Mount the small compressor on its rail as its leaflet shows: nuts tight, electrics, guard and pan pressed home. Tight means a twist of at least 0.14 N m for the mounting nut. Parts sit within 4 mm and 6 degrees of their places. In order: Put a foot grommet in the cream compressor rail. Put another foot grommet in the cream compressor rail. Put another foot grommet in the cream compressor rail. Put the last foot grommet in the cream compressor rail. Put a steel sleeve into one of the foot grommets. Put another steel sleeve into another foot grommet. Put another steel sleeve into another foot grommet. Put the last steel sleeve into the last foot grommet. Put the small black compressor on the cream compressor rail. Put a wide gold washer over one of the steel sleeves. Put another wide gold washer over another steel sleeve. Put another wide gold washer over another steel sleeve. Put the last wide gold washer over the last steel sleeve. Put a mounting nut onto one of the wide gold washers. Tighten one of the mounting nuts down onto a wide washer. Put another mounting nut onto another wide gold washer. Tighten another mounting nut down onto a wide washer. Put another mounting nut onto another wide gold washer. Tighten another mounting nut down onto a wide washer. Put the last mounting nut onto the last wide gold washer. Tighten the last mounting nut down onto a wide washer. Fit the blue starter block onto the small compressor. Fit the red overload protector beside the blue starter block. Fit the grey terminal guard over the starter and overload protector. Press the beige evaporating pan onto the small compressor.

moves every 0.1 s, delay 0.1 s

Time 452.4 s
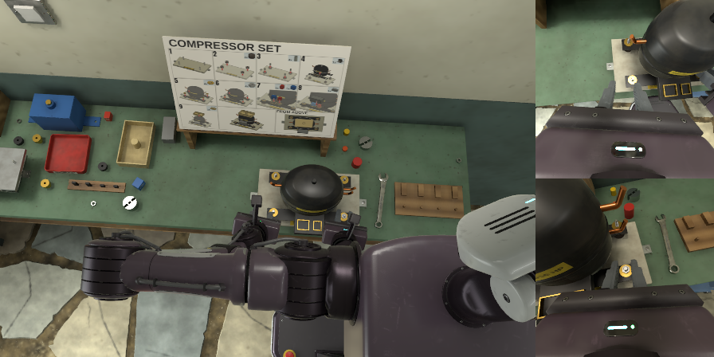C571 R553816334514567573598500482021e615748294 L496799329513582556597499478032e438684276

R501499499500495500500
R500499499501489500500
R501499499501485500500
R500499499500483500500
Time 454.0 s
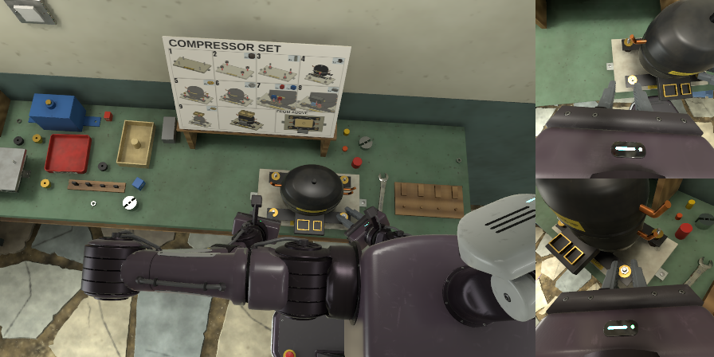C571 R552816334448567554571499570021e657733307 L496799329513582556597499478032e438684276

R500500499500482500500
R500499498500482500500
R501499498500482500500
R501500499500482500500
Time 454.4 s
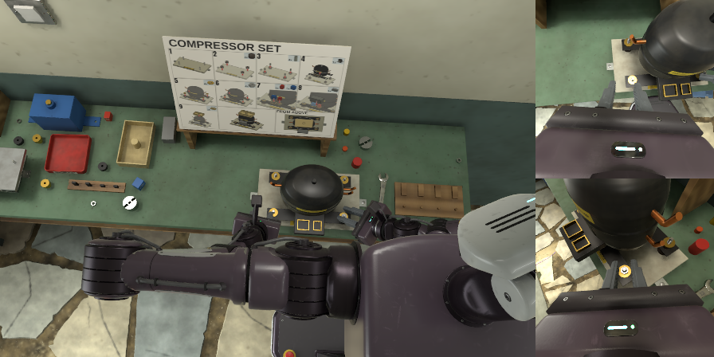C571 R551816333436567537549499587021e660726312 L496799329513582556597499478032e438684276

R500500499500482500500
R500500498500481500500
R500499498500481500500
R501499499499482500500
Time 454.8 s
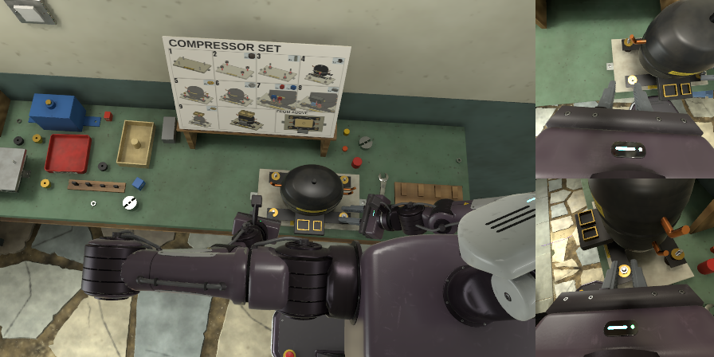C571 R551816333429567520526499596021e660721317 L496799329513582556597499478032e438684276

R501499498499482500500
R501500498500482500500
R500500498500482500500
R500499498500482500500
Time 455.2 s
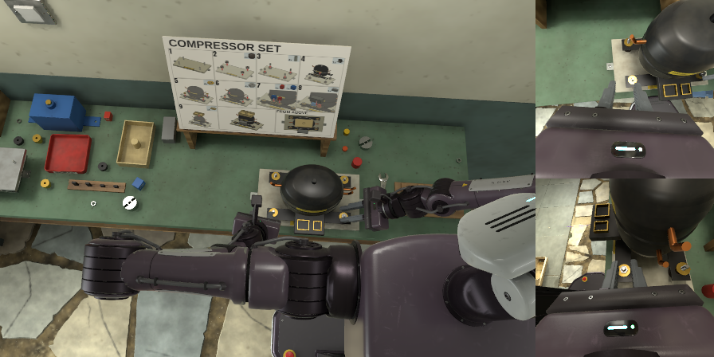C571 R551816333426567497495499600021e655715324 L496799329513582556597499478032e438684276

R501499498500484500500
R501499498500488500500
R501499499500494500500
R502499499500498500500
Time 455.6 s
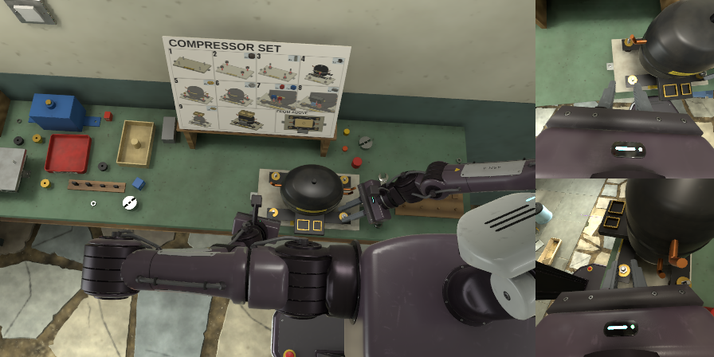C571 R551816332428567481474499597021e650713328 L496799329513582556597499478032e438684276

hold
R501500499
hold
R500499499500500500497
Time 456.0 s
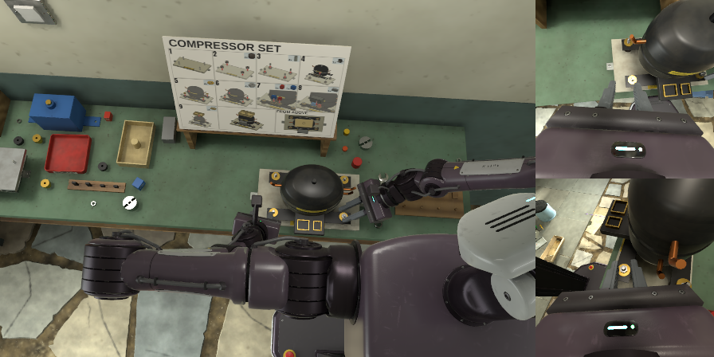C571 R551816332429567480473500596021e650713328 L496799329513582556597499478032e438684276

hold
hold
R501500499
R501500500501500500497
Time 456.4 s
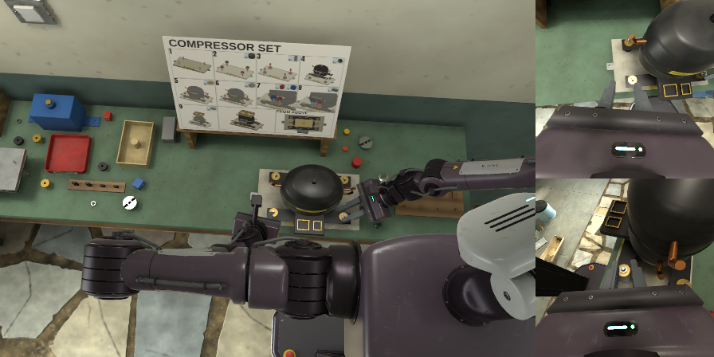C571 R551816332429567480473500596018e650713328 L496799329513582556597499478032e438684276

hold
R500499501500500500497
hold
R500499502501501500497
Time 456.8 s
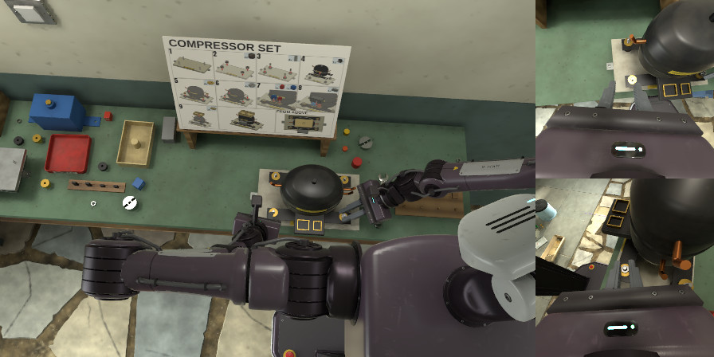C571 R551816331429567479472500596013e649713328 L496799329513582556597499478032e438684276

hold
R500499502501501501497
R500499502501505501500
R500499503501511500500
